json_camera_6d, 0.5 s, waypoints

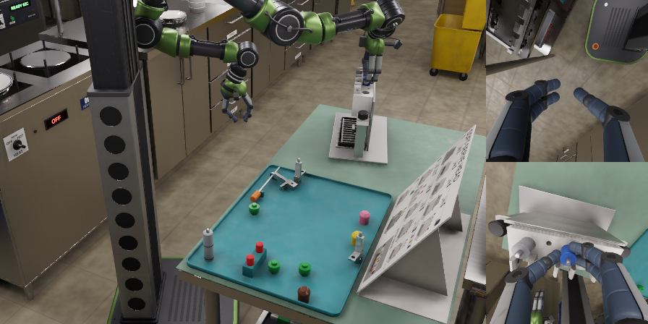R 395 -265 1720, -6 87 49, 10 49 -87, 12, tips 0 -16 144, 12 10 145, -12 16 146. L -10 -160 1946, 19 84 51, -98 19 7, 20, tips 0 19 145, 12 -18 147, -12 -18 147. Base. Camera 1772, 0 -86 -51
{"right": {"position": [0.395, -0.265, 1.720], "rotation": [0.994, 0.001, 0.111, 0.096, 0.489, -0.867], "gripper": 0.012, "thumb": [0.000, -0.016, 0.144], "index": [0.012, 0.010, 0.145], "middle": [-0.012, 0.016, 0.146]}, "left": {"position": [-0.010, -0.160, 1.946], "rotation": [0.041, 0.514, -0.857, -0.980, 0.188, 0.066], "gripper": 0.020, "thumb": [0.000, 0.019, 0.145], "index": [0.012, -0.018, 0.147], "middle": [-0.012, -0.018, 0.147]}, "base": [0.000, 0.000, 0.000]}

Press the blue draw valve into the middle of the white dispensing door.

{"right": {"position": [0.396, -0.265, 1.720], "rotation": [0.994, 0.000, 0.110, 0.096, 0.489, -0.867], "gripper": 0.023, "thumb": [0.000, -0.021, 0.145], "index": [0.012, 0.018, 0.146], "middle": [-0.012, 0.021, 0.146]}, "left": {"position": [-0.010, -0.160, 1.946], "rotation": [0.041, 0.514, -0.857, -0.980, 0.187, 0.066], "gripper": 0.021, "thumb": [0.000, 0.019, 0.145], "index": [0.012, -0.018, 0.147], "middle": [-0.012, -0.018, 0.147]}, "base": [0.000, 0.000, 0.000]}
